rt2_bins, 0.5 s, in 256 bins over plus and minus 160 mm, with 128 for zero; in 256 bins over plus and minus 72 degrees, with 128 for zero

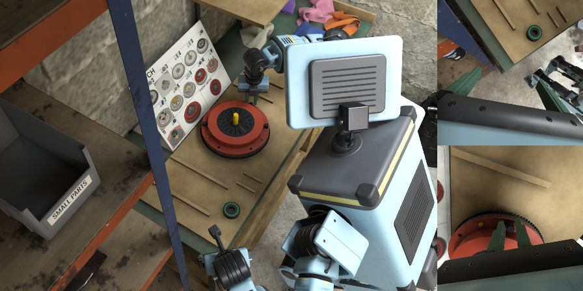R 540 -199 72, 0 0 -100, -86 -51 0, 21. L 289 398 154, 33 -35 -88, -72 -70 0, 110. Base. Camera 89 724 1237, 31 -48 -82, -84 -55 0

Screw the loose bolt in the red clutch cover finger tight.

0 128 128 128 128 128 128 255 128 128 128 128 128 128 0 128 128 128
